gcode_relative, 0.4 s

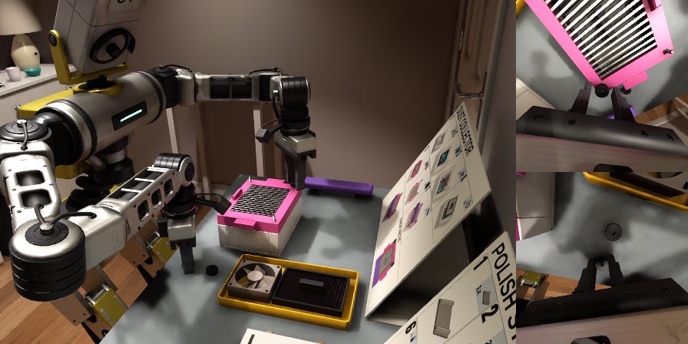R 285 -121 814, 0 0 -100, 50 -86 0, 22. L 437 130 899, 0 0 -100, -70 72 0, 36. Base. Camera 710 -734 1351, -35 83 -43, 93 36 -6

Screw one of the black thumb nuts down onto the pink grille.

T1 G91 G1 X0.0 Y0.0 Z0.0 A0.0 B0.0 C0.0 S17.8
T2 G91 G1 X0.0 Y0.0 Z0.0 A0.0 B0.0 C26.6 S36.0
